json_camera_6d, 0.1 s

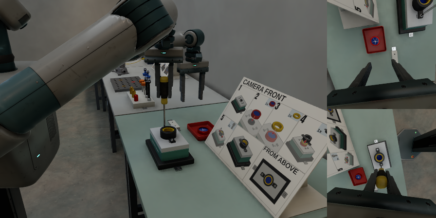R 3 -54 906, 0 93 37, -100 -3 9, 29. L 126 -51 1124, 1 93 37, -96 12 -27, 75. Base. Camera 511, -1 -93 -37
{"right": {"position": [0.003, -0.054, 0.906], "rotation": [-0.092, 0.372, -0.924, -0.996, -0.032, 0.086], "gripper": 0.029}, "left": {"position": [0.126, -0.051, 1.124], "rotation": [0.296, 0.356, -0.886, -0.955, 0.119, -0.272], "gripper": 0.075}, "base": [0.000, 0.000, 0.000]}

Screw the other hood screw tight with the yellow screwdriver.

{"right": {"position": [0.003, -0.051, 0.908], "rotation": [-0.685, 0.278, -0.673, -0.728, -0.249, 0.639], "gripper": 0.020}, "left": {"position": [0.127, -0.051, 1.125], "rotation": [0.296, 0.357, -0.886, -0.955, 0.118, -0.271], "gripper": 0.075}, "base": [0.000, 0.000, 0.000]}
